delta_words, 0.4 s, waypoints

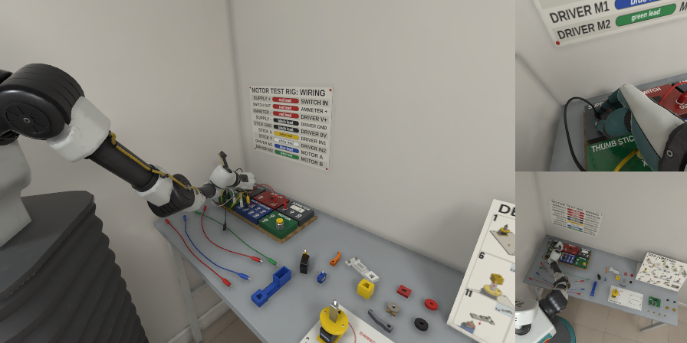R -98 516 1032, -17 70 70, 97 0 24, 0, tips 17 37 124, 17 59 126, 7 45 62, -10 42 56, -22 42 51. Base. Camera 580, -3 41 91, 100 7 0

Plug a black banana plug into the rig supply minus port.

R down 2 near 4 tipaway 0t499509497i500492497r500500500l501499501 B500500500
